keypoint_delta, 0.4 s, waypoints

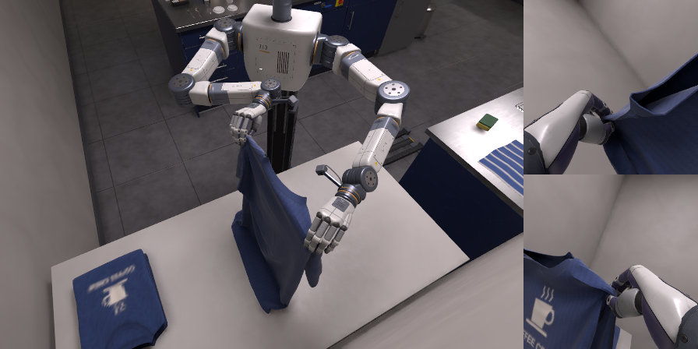R -54 669 610, -23 62 -75, -50 -74 -45, 0, tips 16 51 119, 19 60 126, 3 56 125, -12 52 122, -27 55 109. L 120 669 273, -48 62 -62, 38 78 49, 0, tips 14 -49 120, 19 -58 126, 4 -59 125, -12 -52 122, -27 -54 109. Base. Camera 1183, 0 81 59, 100 0 0

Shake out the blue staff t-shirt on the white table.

R529537514502506505502507504t504522487i501478491m501492496 L530537515502505503501506502t505478488i500521491m501510495r500499500l500500500 B500500500
